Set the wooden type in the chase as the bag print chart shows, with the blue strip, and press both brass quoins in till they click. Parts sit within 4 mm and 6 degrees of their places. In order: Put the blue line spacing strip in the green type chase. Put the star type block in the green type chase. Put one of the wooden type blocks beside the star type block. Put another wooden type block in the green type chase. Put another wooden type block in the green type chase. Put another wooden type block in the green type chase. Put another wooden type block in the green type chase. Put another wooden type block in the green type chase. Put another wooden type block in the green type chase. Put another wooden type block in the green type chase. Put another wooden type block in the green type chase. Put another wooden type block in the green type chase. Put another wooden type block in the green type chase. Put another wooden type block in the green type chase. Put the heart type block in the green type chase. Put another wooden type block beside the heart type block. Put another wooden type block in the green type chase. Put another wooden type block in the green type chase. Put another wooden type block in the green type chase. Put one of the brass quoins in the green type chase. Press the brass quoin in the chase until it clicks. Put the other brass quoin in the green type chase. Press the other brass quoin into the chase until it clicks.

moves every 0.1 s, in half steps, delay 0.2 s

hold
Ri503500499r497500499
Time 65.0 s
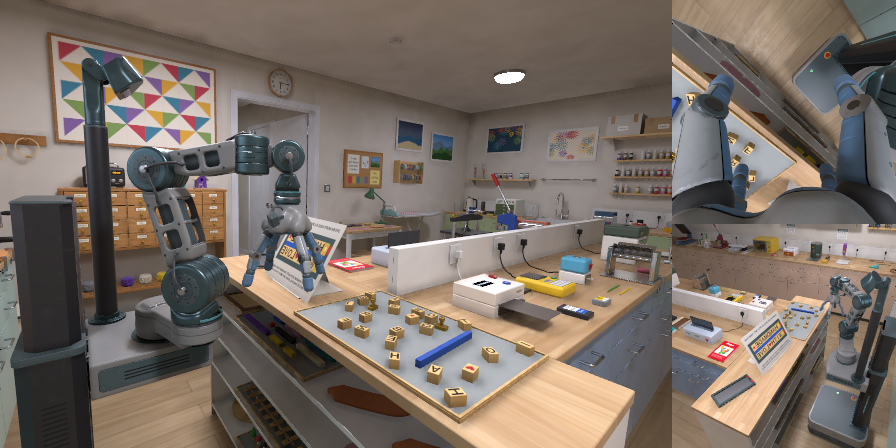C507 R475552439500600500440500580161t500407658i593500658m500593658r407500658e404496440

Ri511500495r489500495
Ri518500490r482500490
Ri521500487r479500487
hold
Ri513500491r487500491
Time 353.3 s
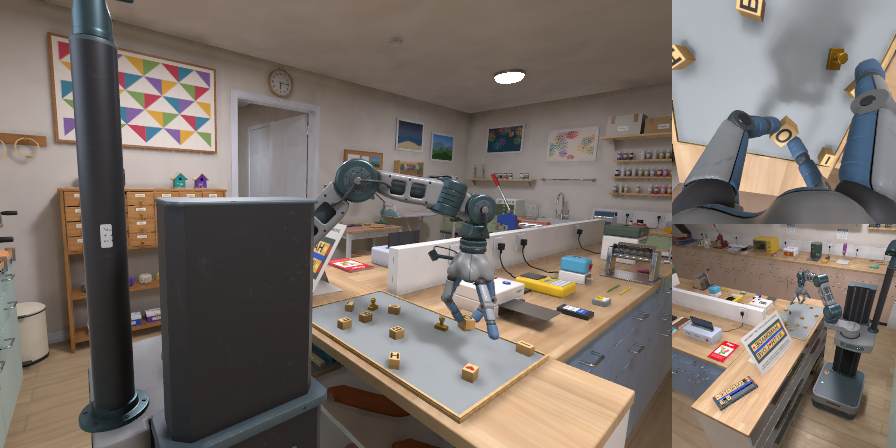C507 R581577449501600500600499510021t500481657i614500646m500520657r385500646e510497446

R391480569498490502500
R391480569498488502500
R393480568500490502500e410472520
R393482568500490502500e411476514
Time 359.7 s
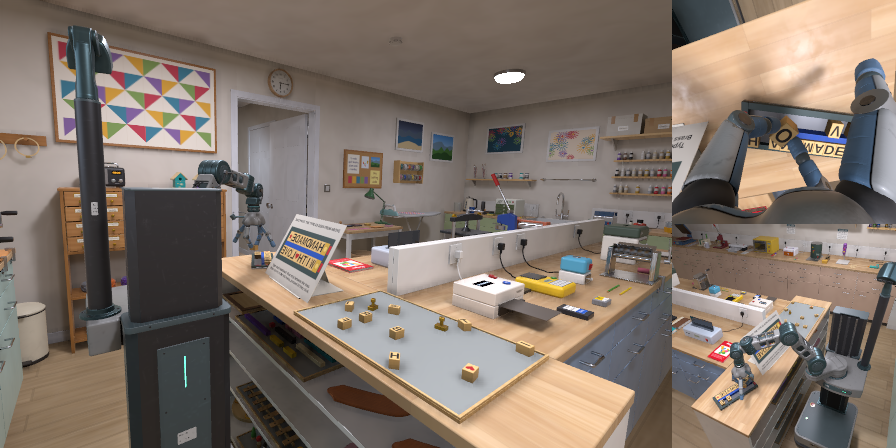C507 R403578654500600499534501594021t500481657i614500646m500520657r387500646e381494588

R505524546502444500500
R504516532502460500500
R502510518502476500500
R500502508
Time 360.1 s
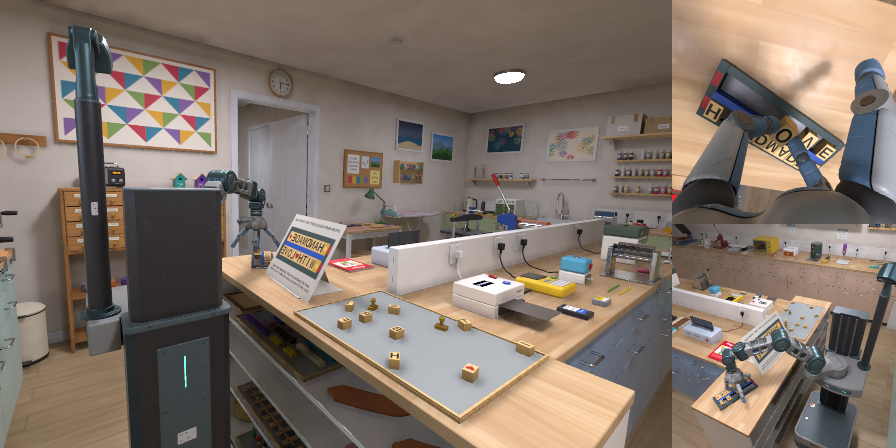C507 R403584665500600499487501599021t500481657i614500646m500520657r387500646e385504597

R500500502
R500500500502500500500
R500500500
hold
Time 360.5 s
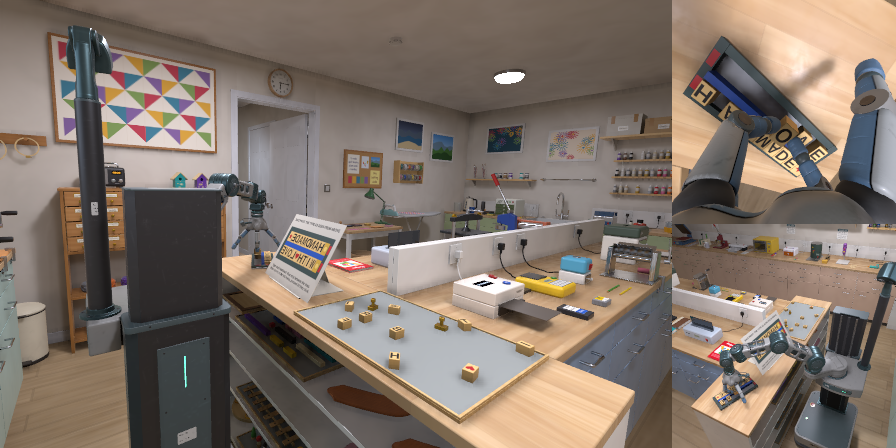C507 R404585667500600500477500597021t500481657i614500646m500520657r387500646e385506599

hold
hold
R496512501501500496500
R496522499502500489500
R493524497502500487500
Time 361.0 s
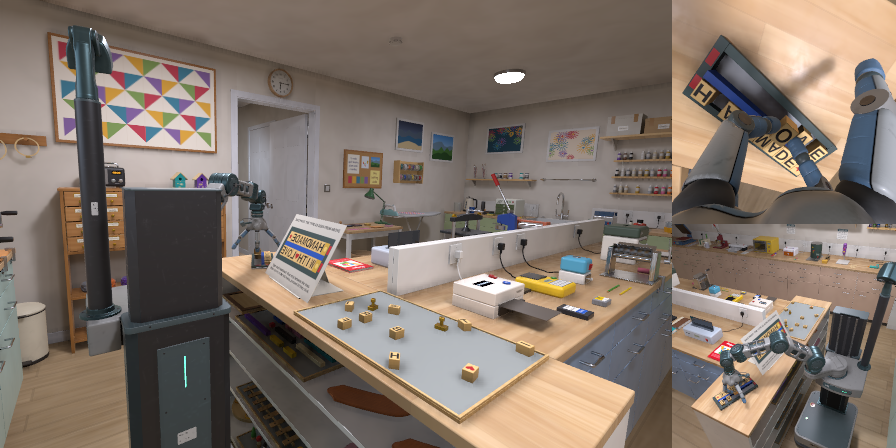C507 R404585668500600500476500597021t500481657i614500646m500520657r387500646e385506599

R496518499502500489500
R502512500
R506508501
R506508501
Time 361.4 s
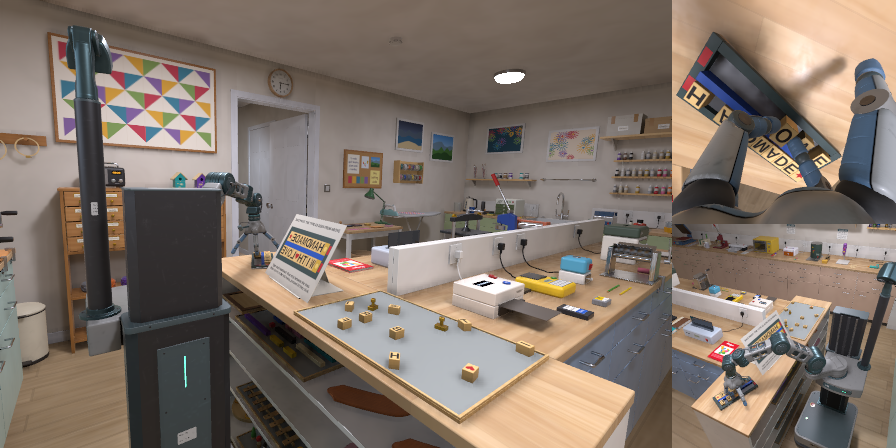C507 R403590667507600502476500597021t500481657i614500646m500520657r387500646e381505599

R504510501500500502500
R501512504499500506500
R501512506496502511500
R500510512496502511500
